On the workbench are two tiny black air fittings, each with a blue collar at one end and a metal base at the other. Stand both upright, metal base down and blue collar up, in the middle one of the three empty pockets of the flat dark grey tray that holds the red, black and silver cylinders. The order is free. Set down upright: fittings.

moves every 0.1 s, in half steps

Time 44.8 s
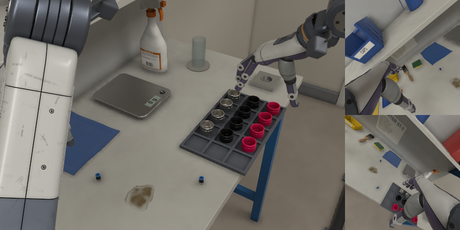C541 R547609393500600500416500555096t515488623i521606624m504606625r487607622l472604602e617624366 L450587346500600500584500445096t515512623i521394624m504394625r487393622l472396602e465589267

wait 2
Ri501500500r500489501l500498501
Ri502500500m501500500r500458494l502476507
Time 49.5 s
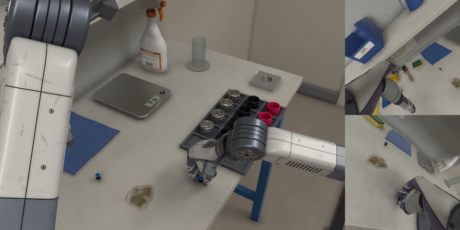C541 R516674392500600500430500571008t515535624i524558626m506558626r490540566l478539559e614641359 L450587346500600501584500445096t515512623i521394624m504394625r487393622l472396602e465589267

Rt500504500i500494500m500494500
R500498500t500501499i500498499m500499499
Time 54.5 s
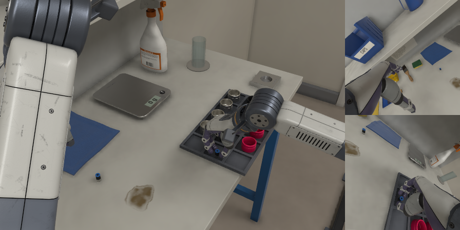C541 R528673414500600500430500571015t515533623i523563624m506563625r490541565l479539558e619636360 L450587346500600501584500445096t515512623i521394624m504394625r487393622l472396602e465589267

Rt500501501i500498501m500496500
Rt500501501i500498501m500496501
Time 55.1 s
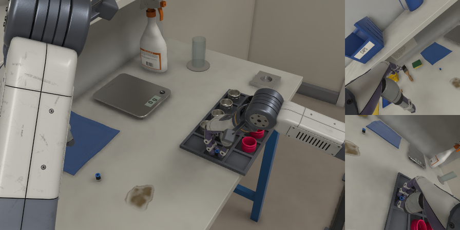C541 R528673414500600500430500571005t515536625i524557626m506555626r490540566l479539559e619636360 L450587346500600501584500445096t515512623i521394624m504394625r487393622l472396602e465589267

Rt499500500i500497500m500499500
Rt500505499i499498499m500498499r500500499
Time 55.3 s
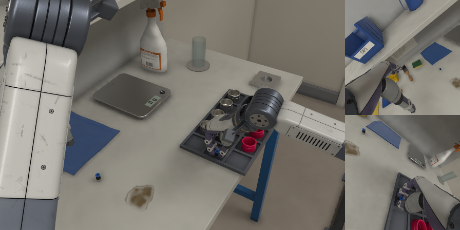C541 R528673414500600500430500571005t515535625i524556626m506554626r490540566l479539559e619636360 L450587346500600501584500445096t515512623i521394624m504394625r487393622l472396602e465589267

Rt501508497i499497498m500497498r500500497l501500497
hold
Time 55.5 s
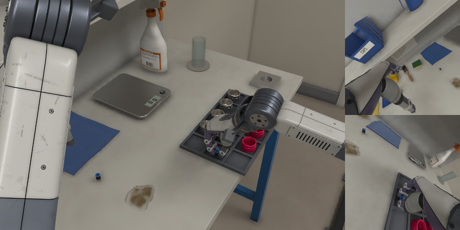C541 R528673414500600500430500571004t515537624i524557625m506554626r490540564l479539558e619636360 L450587346500600501584500445096t515512623i521394624m504394625r487393622l472396602e465589267

R500496500t501508498i499495499m500495498r500500497
R500490500r500500497l500500498
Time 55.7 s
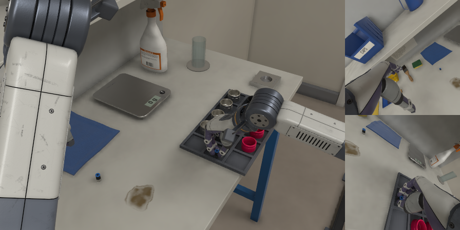C541 R528672414500600500430500571003t516537624i524557626m507554626r490540563l479539556e619636360 L450587346500600500584500445096t515512623i521394624m504394625r487393622l472396602e465589267

R496484502t500507498l500500498
R495484503i499495498r500500497l500500498
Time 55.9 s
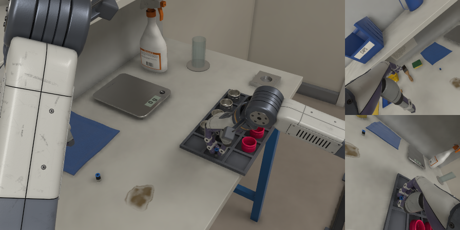C541 R528671414500600500430500571003t516537624i524556626m507553626r490540561l479539555e619635360 L450587346500600501584500445096t515512623i521394624m504394625r487393622l472396602e465589267

R493488502
R495492503m499497498r500501498l500501498
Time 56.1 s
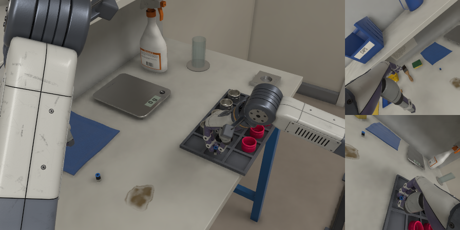C541 R527670415500600500430500571003t515537624i524556626m507553625r490540560l479539554e618635361 L450587346500600500584500445096t515512623i521394624m504394625r487393622l472396602e465589267

R496496502
hold
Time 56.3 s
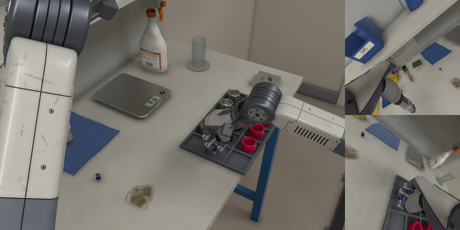C541 R527669415500600500430500571002t515537624i524556626m506553625r490541559l479540553e618635361 L450587346500600500584500445096t515512623i521394624m504394625r487393622l472396602e465589267

Rt501508498r500501499l500501499
hold
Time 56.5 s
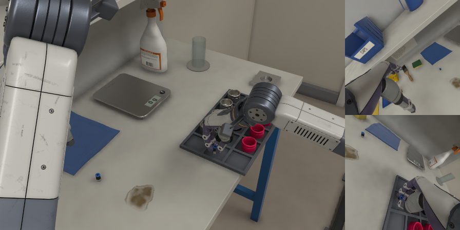C541 R527669415500600500430500571002t515537624i524556626m506553625r490541558l478541552e618635361 L450587346500600501584500445096t515512623i521394624m504394625r487393622l472396602e465589267

hold
R500506500t500505499m501499500
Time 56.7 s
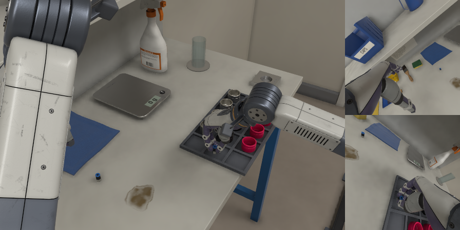C541 R527669415500600500430500571002t515537624i524557626m506553625r490542558l478541552e618635361 L450587346500600501584500445096t515512623i521394624m504394625r487393622l472396602e465589267

R501512498r499500501l501500501
R503514500
